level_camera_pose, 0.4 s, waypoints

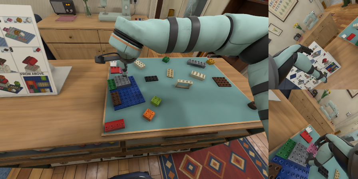R -30 274 323, 1 100 -1, -12 1 99, 13, tips 14 21 90, 15 57 91, 5 37 56. L -323 15 210, 0 100 0, 14 0 -99, 81, tips 13 10 103, 18 -89 104, 3 -90 105. Base. Head -9 32. Camera 347, 4 77 64, 100 -5 0
R492569331501600499488501599013t500500500i500500500m500500500 L419504302500600500514500401081t500500500i500500500m500500500 B500500500 E500500

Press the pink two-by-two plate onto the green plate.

R479572328500600500473500596000t500503499i500497499
